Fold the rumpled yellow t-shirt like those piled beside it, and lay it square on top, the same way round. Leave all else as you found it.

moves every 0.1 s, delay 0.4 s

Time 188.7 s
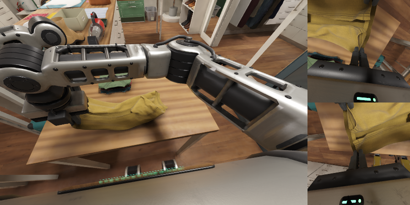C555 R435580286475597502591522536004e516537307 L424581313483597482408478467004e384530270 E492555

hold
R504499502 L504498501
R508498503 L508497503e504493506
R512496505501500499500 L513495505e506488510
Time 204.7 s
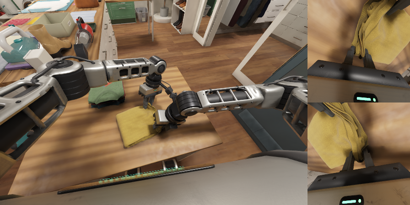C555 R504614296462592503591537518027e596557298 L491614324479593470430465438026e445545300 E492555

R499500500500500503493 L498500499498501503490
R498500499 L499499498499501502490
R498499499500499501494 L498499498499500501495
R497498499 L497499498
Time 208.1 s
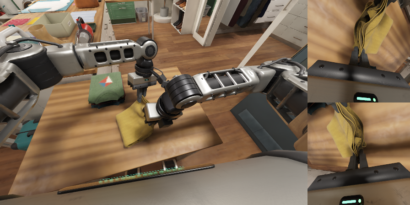C555 R496594292467594508591530528007e583549309 L484594320485594470422470444007e430536300 E492555

R485470497504493494500 L483470496502498494500
R486468497504493494500 L481469497502498493500
R486469497505493495500 L481470497501498493500
R486471499505492495500e475464501 L481472497501498494500e487496492
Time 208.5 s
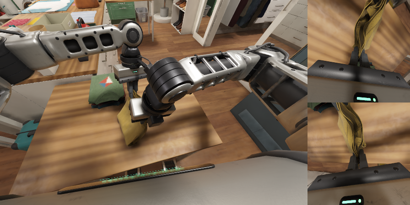C555 R490582290473596511592522532007e568542315 L477583317493596474419479445007e418530297 E492555

R487473500504492495500e480459498 L482474498502498494500e478491485
R489477500504493495500e482466496 L482477499503498493500
R491481500505492495500e484477496 L482479500503496493500
R493484503506490495500e489476495 L483482501504494494500
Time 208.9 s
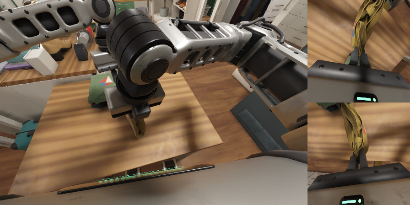C555 R484568288480597515590512542007e554531318 L469569316503597477419489442007e406525291 E492555

R494486507506488495500e494474494 L483485503505491494500
R494486512506488495500 L483487505505490495500
R493486516506488495500 L482487508505490495500
R493487519506487495500 L481488510506490495500
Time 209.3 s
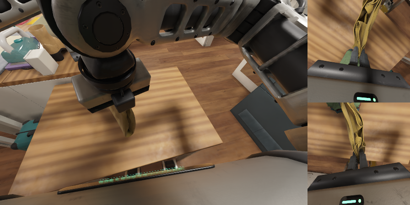C555 R479558288485597520585502553007e546517317 L461558315513597481421499439007e397522284 E492555

R492488521506487495500e500483495 L481488512506490494500
R491489523506487495500e501480494 L482488513506490494500
R491489526506487495500e499487495 L482490513506490495500
R490491526506487495500 L482493514506490495500
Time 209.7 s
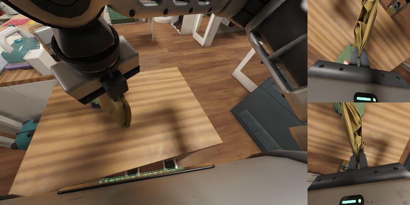C555 R476552293489596526574491567007e544508315 L453552317523597490431510429007e389521277 E492555

R490494526506488495500 L483495515506490495500
R490496526507488495500 L484496514506489495500
R489498526508488496500 L484497514507489496500
R489499526508488498500 L484499514508489497500
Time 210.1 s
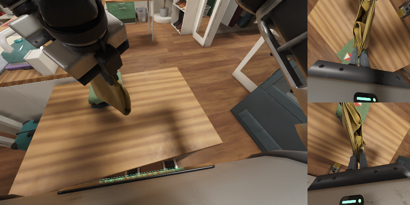C555 R472547303490594532558479578007e544502313 L445547322532595503443522421007e384521270 E492555

R489499527509487498500 L485499514508488497500
R488499528509488499500 L485499515509488497500
R487499528509488499500 L484499516509488498500
R487500529509488499500 L484499516509489498500
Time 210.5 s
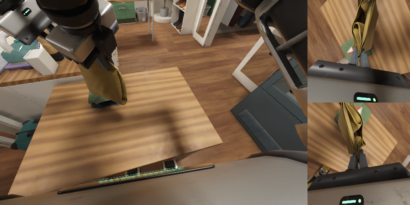C555 R467544314490591540542468585007e542501312 L438545328537591517458533415007e380523264 E492555

R488500530509488498500 L484499515509489498500
R488499531509488498500 L485499516509488497500
R487499531509488499500 L485499517508488497500
R488500530509488499500 L486498518508489498500
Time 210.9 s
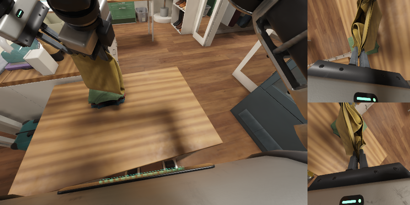C555 R462544326484586549525456586007e541503313 L431545335535587535475545414007e377525258 E492555

R488500530509488499500 L486498519509489498500e498500494
R488500529509489499500 L487499519509489498500e499499497
R489501529508490500500 L488500520508489499500
R489502531507490501500 L489502520507490500500
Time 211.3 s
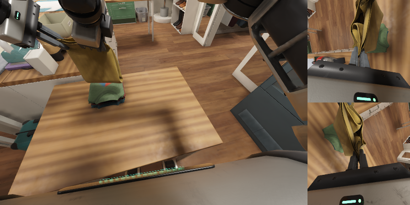C555 R456544340476580556509445583007e541505313 L424545342531580551491556418007e375526254 E492555

R489505532507491501500 L490505520507491501500
R488507532507492501500 L490508521507492501500
R489508531507492501500 L490509521507492501500
R490509528506492501500 L491510519506492501500
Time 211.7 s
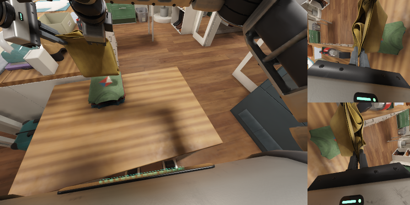C555 R451544352468573561495435576007e540508314 L418544350523572565505566425007e375527253 E492555

R492508523505494501500 L494508516505494500500
R494506516504496501500 L496506512504495500500
R496504509503497501500 L497504508
R499502504 L499501504
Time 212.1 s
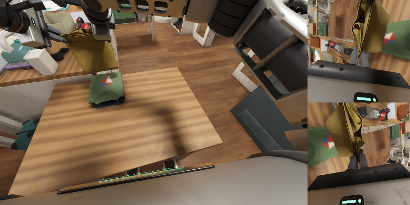C555 R446547366459566563486427567007e538514315 L414547359513566574513573433007e376529256 E492555

hold
L500499500501499500500
hold
hold
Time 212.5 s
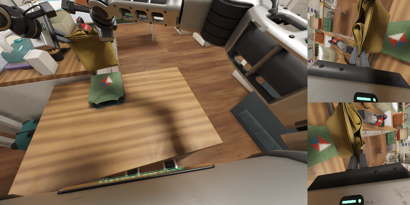C555 R443549374454562563482424562007e536518315 L412550365507562578517577438007e377530258 E492555

L499500499500500500500
E510496
L500500500 E534484
E565470
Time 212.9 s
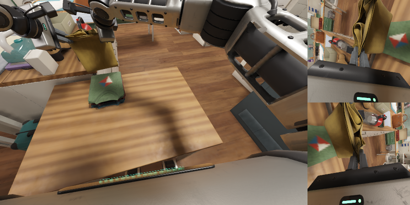C555 R443550374453562563482423562007e536518315 L412550365507561579518577439007e377531258 E492555

E589459
E593457
E576465
hold
